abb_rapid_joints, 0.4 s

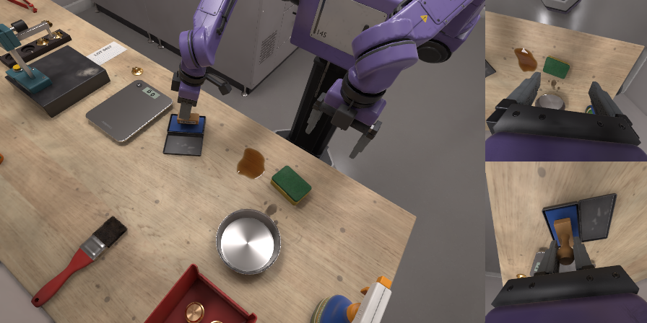R joints 138 -3 6 83 -3 -59 89, 603 -232 75, 14 -20 -97, 82 57 0, 29. L joints 153 -1 13 80 20 -87 39, 550 161 212, 0 0 -100, 0 100 0, 94. Torso joints 730. Camera 959 185 647, -47 -27 -84, -59 81 7
T_ROB_R: MoveAbsJ [138.4,-2.8,6.2,82.8,-3.3,-58.7,88.9], vmax, fine, tool0;
T_ROB_R: g_MoveTo 29.0;
T_ROB_L: MoveAbsJ [152.6,-1.0,12.8,79.9,20.1,-87.0,38.8], vmax, fine, tool0;
T_ROB_L: g_MoveTo 94.0;
Set_torso [730.0];

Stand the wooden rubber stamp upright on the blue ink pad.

T_ROB_R: MoveAbsJ [138.0,-2.6,6.0,82.9,-3.5,-58.2,88.6], vmax, fine, tool0;
T_ROB_R: g_MoveTo 19.8;
